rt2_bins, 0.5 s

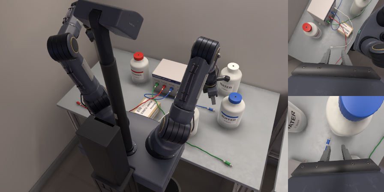R 468 -263 141, 5 -24 -97, -89 -44 6, 36. L 310 306 455, 13 -29 -95, -90 -43 0, 36. Base. Camera -481 -414 1176, 57 37 -73, 47 -88 -7

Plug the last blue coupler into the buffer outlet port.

0 145 135 90 126 116 59 172 128 128 128 128 128 128 172 128 128 128
